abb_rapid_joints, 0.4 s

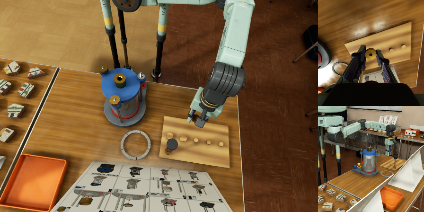R joints -87 103 88 101 77 89 7, 635 296 872, 0 0 -100, 36 93 0, 27. Torso joints 613. Base. Camera 883 134 1457, -43 4 -90, -8 99 8
MoveAbsJ [-87.5,102.8,87.9,101.3,77.3,89.4,7.0], vmax, fine, tool0;
g_MoveTo 27.4;
Set_torso [613.2];
Set_base [0.0,0.0,0.0];

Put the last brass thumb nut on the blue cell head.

MoveAbsJ [-87.4,107.2,85.5,100.5,72.6,91.0,-11.1], vmax, fine, tool0;
g_MoveTo 17.9;
Set_base [-0.1,0.0,0.0];
